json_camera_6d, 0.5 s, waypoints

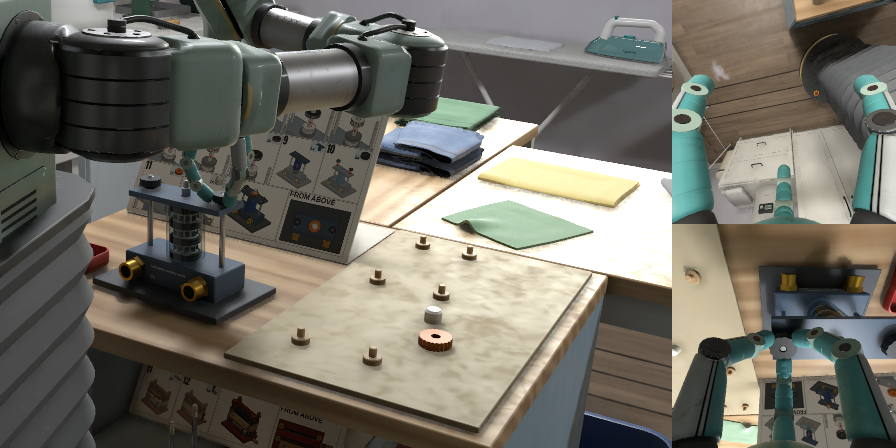R -151 -43 1348, -6 94 33, -50 -32 81, 23, tips 0 -20 146, 17 8 146, -17 10 146. L -627 -201 1233, -6 94 32, 99 11 -12, 142, tips 0 82 147, 71 -41 147, -71 -41 147. Base. Camera 1429, 7 -94 -33
{"right": {"position": [-0.151, -0.043, 1.348], "rotation": [-0.865, 0.115, -0.489, -0.498, -0.317, 0.807], "gripper": 0.023, "thumb": [0.000, -0.020, 0.146], "index": [0.017, 0.008, 0.146], "middle": [-0.017, 0.010, 0.146]}, "left": {"position": [-0.627, -0.201, 1.233], "rotation": [0.153, -0.311, 0.938, 0.986, 0.110, -0.125], "gripper": 0.142, "thumb": [0.000, 0.082, 0.147], "index": [0.071, -0.041, 0.147], "middle": [-0.071, -0.041, 0.147]}, "base": [0.000, 0.000, 0.000]}

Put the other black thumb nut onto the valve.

{"right": {"position": [-0.151, -0.042, 1.348], "rotation": [-0.927, 0.069, -0.369, -0.370, -0.325, 0.870], "gripper": 0.026, "thumb": [0.000, -0.022, 0.146], "index": [0.019, 0.009, 0.146], "middle": [-0.019, 0.011, 0.146]}, "left": {"position": [-0.627, -0.201, 1.233], "rotation": [0.153, -0.312, 0.938, 0.986, 0.111, -0.124], "gripper": 0.142, "thumb": [0.000, 0.082, 0.147], "index": [0.071, -0.041, 0.147], "middle": [-0.071, -0.041, 0.147]}, "base": [0.000, 0.001, 0.000]}
